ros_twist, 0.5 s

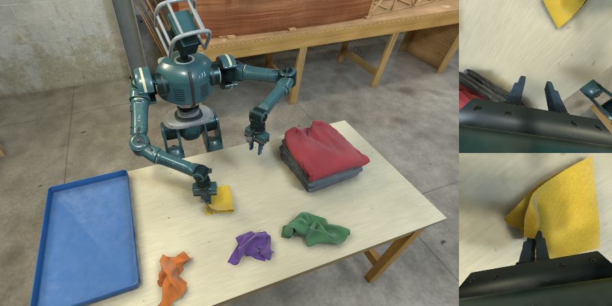R 524 -53 815, 4 10 -99, 34 93 10, 5. L 446 221 1007, 0 0 -100, -87 -49 0, 40. Base. Camera 1319 -226 1938, -67 24 -70, 34 94 0

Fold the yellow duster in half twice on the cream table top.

right_twist: {linear: {x: 0.003, y: 0.013, z: 0.083}, angular: {x: -0.17, y: 0.07, z: 0.00}}
right_gripper: {position: 0.000}
left_twist: {linear: {x: 0.000, y: 0.000, z: 0.000}, angular: {x: 0.00, y: 0.00, z: 0.00}}
left_gripper: {position: 0.040}
cmd_vel: {linear: {x: 0.000, y: 0.000}, angular: {z: 0.000}}
